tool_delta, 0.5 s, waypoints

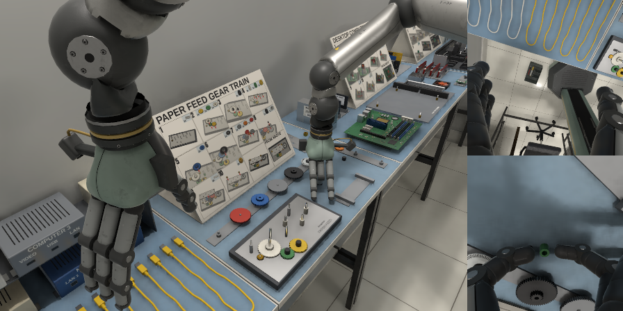R 215 622 802, 0 100 -4, -6 -4 -100, 21, tips 0 -21 129, 23 102 130, 0 18 131, -23 103 129. L -114 305 286, 0 100 0, 49 0 87, 126, tips 0 76 145, 23 -74 147, 0 -74 147, -23 -74 147. Base. Camera 1426, -3 55 84, 100 5 0

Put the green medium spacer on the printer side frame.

R499499504500500500499t500501500i500500500m500500500r500500500 B500500500
